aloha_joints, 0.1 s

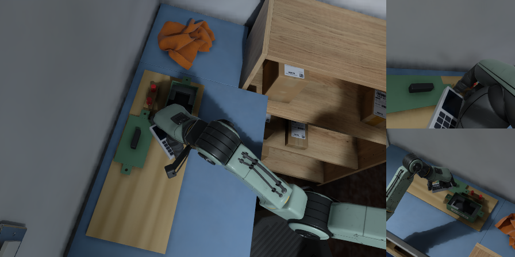R joints -26 34 93 -19 -93 26, 708 252 971, 2 0 -100, 99 -11 2, 72, tips 19 -5 149, 19 119 150, 8 54 75, -14 51 67. Torso joints 626. Camera 518 455 1684, 21 -36 -91, -65 -74 14
[-0.457, 0.595, 1.616, -0.333, -1.623, 0.451, 0.63, 0.019, -0.005, 0.149, 0.019, 0.119, 0.150, 0.008, 0.054, 0.075, -0.014, 0.051, 0.067, 0.626]

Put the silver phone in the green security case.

[-0.446, 0.620, 1.569, -0.412, -1.644, 0.559, 0.49, 0.020, 0.013, 0.151, 0.020, 0.103, 0.153, 0.008, 0.053, 0.076, -0.013, 0.050, 0.068, 0.626]
